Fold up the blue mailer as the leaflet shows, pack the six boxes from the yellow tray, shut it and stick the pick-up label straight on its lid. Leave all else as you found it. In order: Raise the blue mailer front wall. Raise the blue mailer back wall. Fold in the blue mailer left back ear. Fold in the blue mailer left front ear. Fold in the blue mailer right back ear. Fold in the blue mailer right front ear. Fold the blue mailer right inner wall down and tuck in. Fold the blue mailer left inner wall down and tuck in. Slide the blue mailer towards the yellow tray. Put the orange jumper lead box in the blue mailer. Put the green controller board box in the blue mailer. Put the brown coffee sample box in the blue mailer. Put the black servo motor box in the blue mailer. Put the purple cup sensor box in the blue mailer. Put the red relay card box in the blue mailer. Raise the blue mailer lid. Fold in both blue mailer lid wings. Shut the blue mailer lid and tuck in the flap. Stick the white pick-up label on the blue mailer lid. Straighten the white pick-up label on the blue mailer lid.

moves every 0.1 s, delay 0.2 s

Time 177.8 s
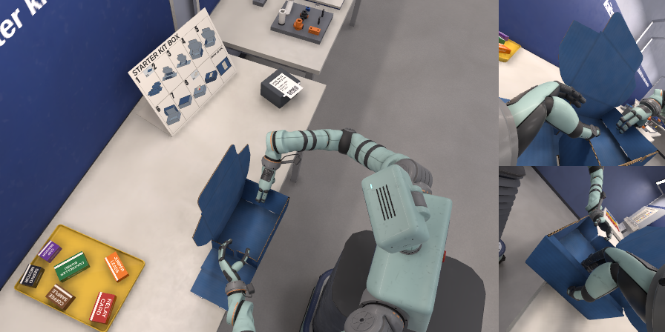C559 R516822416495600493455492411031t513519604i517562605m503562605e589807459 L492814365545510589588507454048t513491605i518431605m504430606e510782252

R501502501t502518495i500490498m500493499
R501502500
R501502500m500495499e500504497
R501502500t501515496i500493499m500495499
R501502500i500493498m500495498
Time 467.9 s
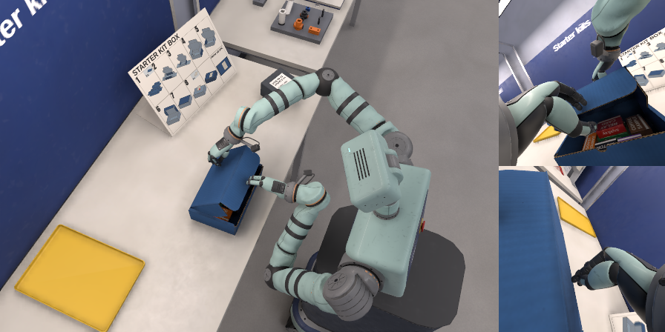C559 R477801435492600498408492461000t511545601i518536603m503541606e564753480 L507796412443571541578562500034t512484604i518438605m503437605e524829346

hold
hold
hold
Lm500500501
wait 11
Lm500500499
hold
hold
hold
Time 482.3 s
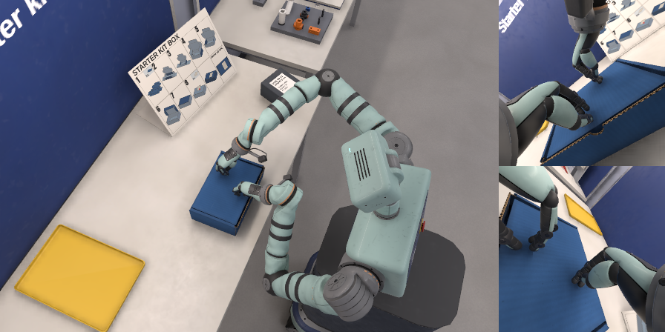C559 R483812432492600498408492461000t511549599i517535603m503539603e566756482 L496812411470593522590535473007t513470604i517450605m504450605e523830342

Rt504512494i499490495
Rt503510494i499491495m500496498
Rt502498501i499500500m499503502
Rt502496502i500501501m499504503 Lt498509501
Rt504505497i499495497m500501501
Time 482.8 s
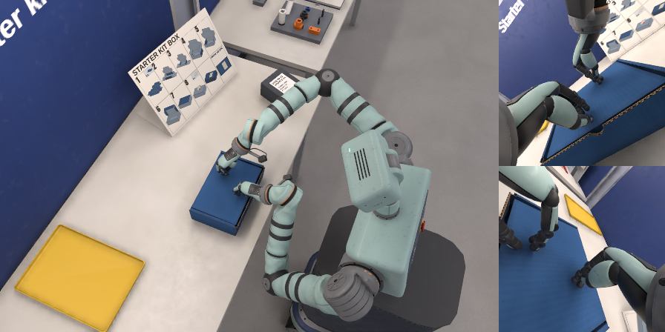C559 R483812432492600498408492461000t511548600i517535603m504535601e566756482 L496812411470593522590535473007t513470604i517450605m504450605e523830342

Rt503503499i500495498m500502502
Rt503502499i500495498
Rt504506498i500494497m500501502 Lt498509502
Rt502497502i500501500m500504503
Rt502495503i499502501m500505503 Lt498510502
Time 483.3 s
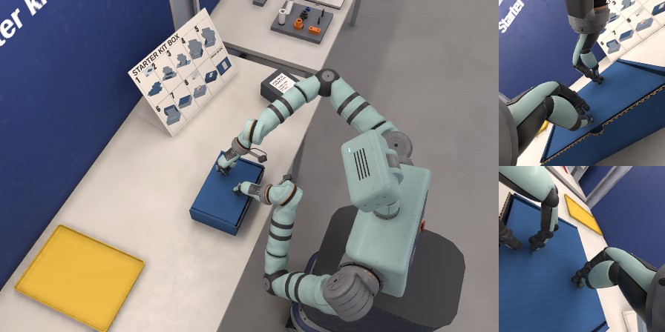C559 R483812432492600498408492461000t511548600i518536603m504535601e566756482 L496812411470593522590535473007t513470604i517450605m504450605e523830342

Rt501489504i500505502m500506503
Rt503502499i499496498m500502501
Rt502498501i499498499m500504502
Rt503503499i499495498m500502502
Rt503508496i499493496m500501500
Rt503506497i499494497m500501501
Rt503501500i500497499m500503502
Rt504508496i500493497m500500501 Lt498510502
Rt504507496i500494497m500501501
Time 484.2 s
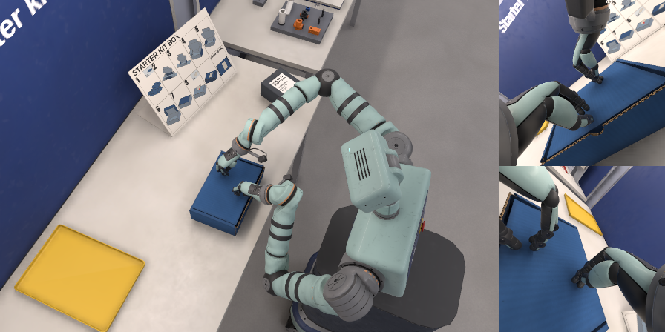C559 R483812432492600498408492461000t510548600i516535603m504535601e566756482 L496812411470593522590535473008t513470604i517450605m504450605e523830342

Rt503498501i500499500m500504503 Lt498511502
Rt503499501i500499500
Rt503499501
hold
Rt503500500i500497499m500504502
Rt503502499i500496498m500503502
hold
Rt502495502i500501500m500505503
Rt503508496i499493497m500501501
Rt504512494i498491495m500499500 Lt497511501
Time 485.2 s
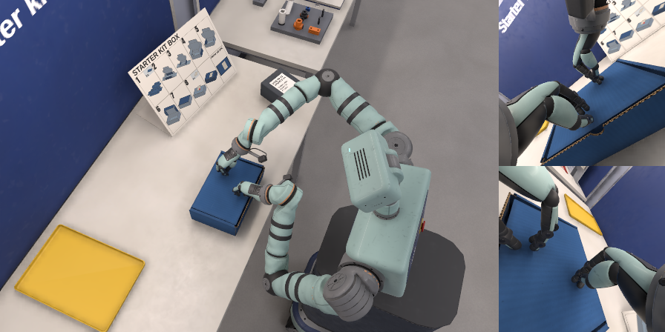C559 R483812432492600498408492461000t511548600i518536603m504535601e566756482 L496812411470593522590535473008t513471604i517450605m504450605e523830342

Rt504513493i499489494
Rt504509495i500493496m500501501
Rt504506497i500496498m500502501
Rt504506497i499495498m500501501
Rt504509494i498493496m500500501
Rt501494503i498503501m500504503
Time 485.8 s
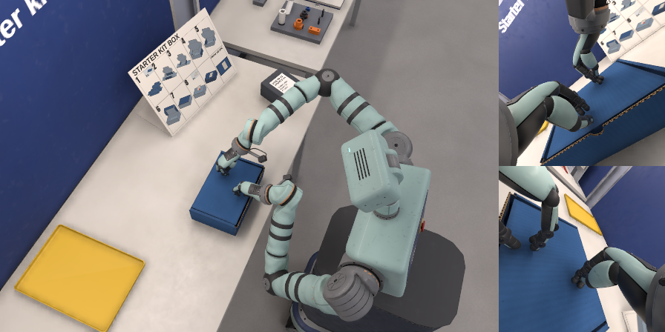C559 R483812432492600498408492461000t512549600i519535602m504535601e566756482 L496812411470593522590535473009t513472604i517450605m504450605e523830342

Lt498510502
Rt501495502i499501500
Rt503508496i498491496m500501500
Rt503509495 Lt498509502
Rt504511494i498490495m500499500
Rt502495502i499500500m500505503
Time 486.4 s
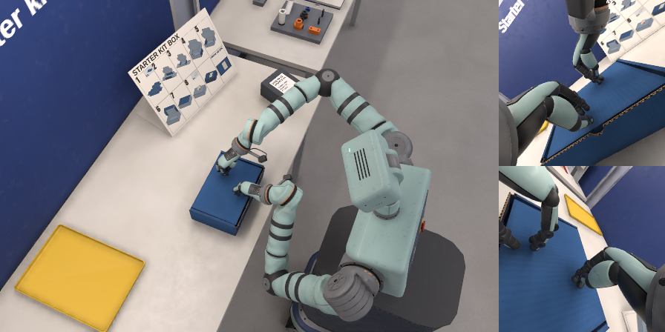C559 R483812431492600498408492461000t512548600i518536603m504535601e566756482 L496812411470593522590535473009t513472604i517450605m504450605e523830342

Lt498509502
Ri500501500
Rt503501500i499496498m500504503 Lt498508502
Rt503504498i499494497m500503502
Rt504516491i498487493m500499500
Rt504514492i498488493
Ri499490494
Rt504507496i499493496m500501501
Rt504508496 L501502500
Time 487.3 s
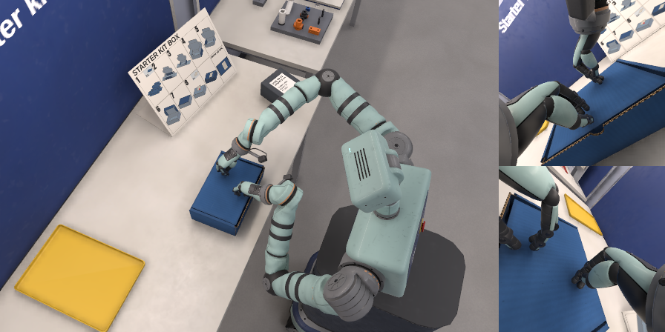C559 R483812431492600498408492461000t511550599i517534602m504534600e566756482 L496812411470593522590535473008t513471605i517450605m504450605e523830342

Rt504509495i499493496 L501504499t498508501
R501497499t504510495i499492496m500500501 L500505499
R500495499t504509495 L500505499t498510501
Rt504508495i499493496m500501501 L499505500
Rt503503499i499496498m500503502
Rt503504498i499495498m500502502 Lt498512502
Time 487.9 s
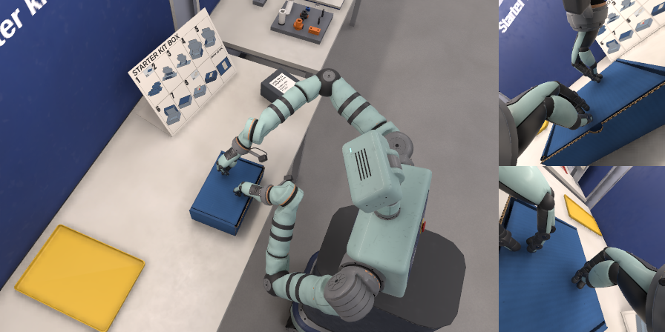C559 R483811431492600498408492461000t511550599i517535603m504534601e566756482 L497812411470593522590535473006t513469604i517450605m504450605e523830341

Rt504509495i499492496m500501501
Rt504506497i500493497m500502502 Lt498512502
Rt504503499i501495498m500504503
Rt503501500i500497499 Lt498512502
R500499500t502492504i500502501m499507504
Rt501491504i498503501 Lt498512503
Rt501489504i499504501m499508504
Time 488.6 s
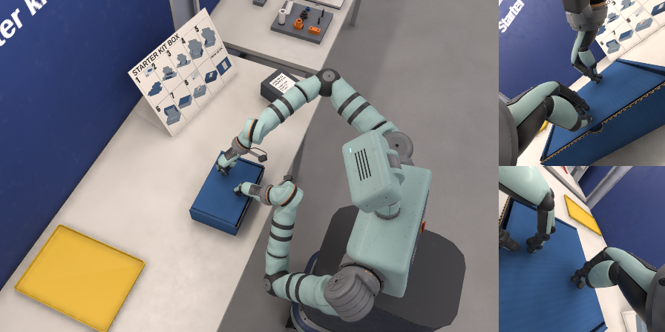C559 R483811431492600498408492461000t512549600i519537604m504534601e566756482 L497812411470593522590535473007t513470603i517450605m504450605e523830341

Rt501489504 Lt498513503
Rt502492503i500501500m500507504
Rt502498501i499497498m500505503
hold
Lt497513503
R500498500t503502499i499494497m500504503 L499503500
R500496500t503504499i499494497 L499501500
R499494499t503505498i499493497m500503503 L500500500t497514502
R500494499t503506498 L501498500
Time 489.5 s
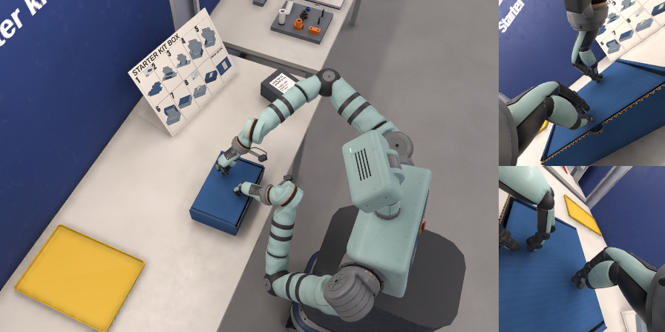C559 R483811432492600498408492461000t511548600i517537604m504533600e566756482 L497812411470593522590535473007t513470605i517450605m504450605e523830341

R501494499t504505498 L501495499
R502494499t504501500i501498499m500505503 L501493499
R502495499t504499501i501499500m499506504 L501493499t499506500e495496501
R502495499t503497501i501500500 L501492499t501495499
Lt502490499
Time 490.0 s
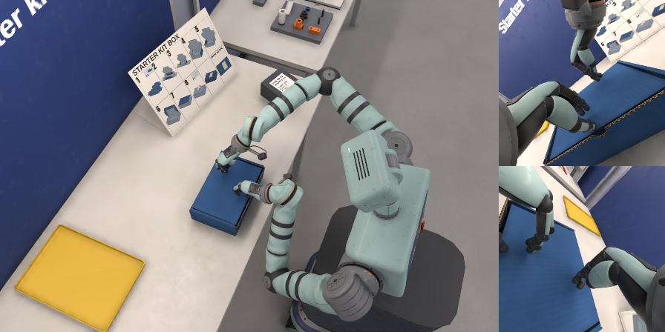C559 R483809432492600498408492461000t510548600i516536603m504533600e566754482 L496810411470593522590535473019t511482606i517450605m504450605e524830343

Rt503496502i501500500m500506504 L501497499t502490499
Rt503501500i500497498m500505503 Lt501493499
Rt503500501
Rt502494503i500501500m499507504
Rt502493503i500502501
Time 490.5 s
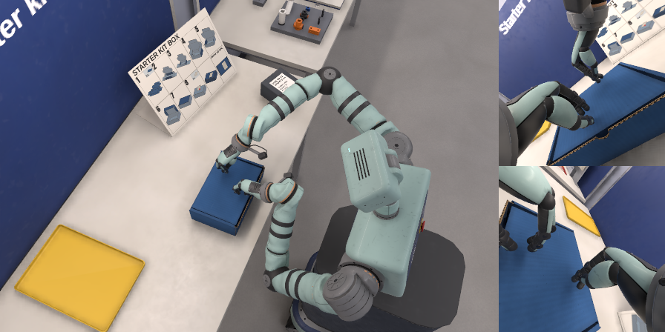C559 R483808432492600498408492461000t511548600i518537604m504533600e567754483 L496808411470593522590535473009t512472605i517450605m504450605e523829344

Rt502490504i500504502m499508505
Rt502489504
Rt502490504
Rt502491503i500502500
Rt502492503i500501500m499508504
hold
Rt502497502i499499500m500506504
Ri499498499
Rt503498501
Rt503501500i499496498m500505503
Rt503505497i499494497m500503502
Rt503508496i499492497m500502502
hold
Rt504509495i500492496m500502502
Rt502493503i500503501m499508504
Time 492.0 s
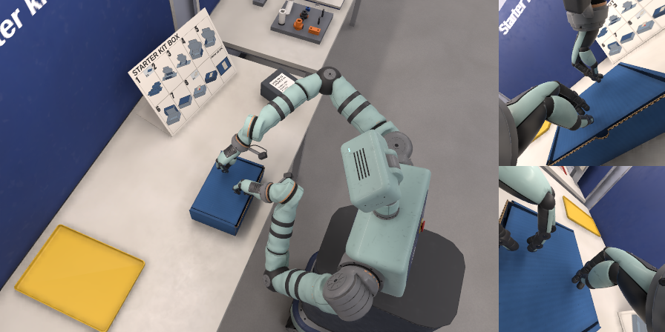C559 R483808432492600498408492461000t511547600i517536603m504533600e567754483 L496808411470593522590535473009t512471605i517450605m504450605e523829344

hold
Rt503505498i500495497m500504502
Rt504510494i499491495m500502501
Rt504511494
Rt503511494i498492496m500500501
Rt504514492i498489494m500499500
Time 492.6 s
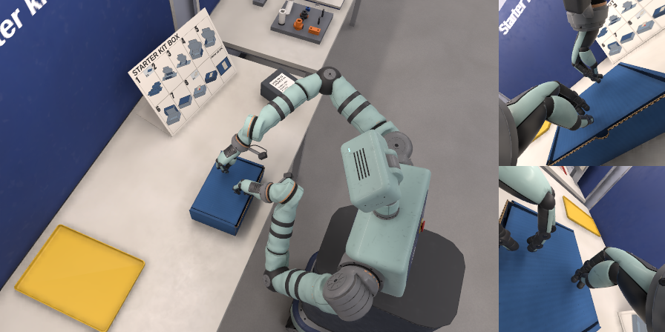C559 R483808432492600498408492461000t512549599i518535602m504534600e567754483 L496808411470593522590535473009t512471605i517450605m504450605e523829344

Rt504512493i499490495m500500501
Rt504507497i499494497m500502502
Rt503504498i499495498m500503502
Rt503499501i499498499m500504503
Rt501487505i500505502m499508505
Rt501489504
Rt502494503i500499500m499506504
Rt502496502
Rt502496502
Rt502489504i500504501m499508504
hold
Rt503501500i499496498m500505503
Rt504508496i499491496m500502502
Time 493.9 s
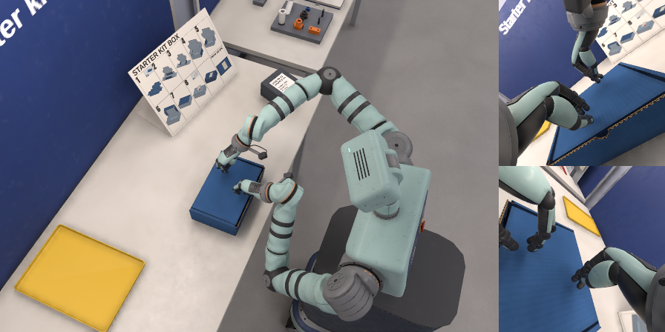C559 R483808432492600498408492461000t511547600i518538604m504533601e567754483 L496808411470593522590535473009t512471605i517450605m504450605e523829344

Rt504510495i499490496
Rt503507497i499493497m500503502
Rt504503499i501496498m500505503
Rt503496502i501501500m499507504
Rt501488505i499505502m499508505
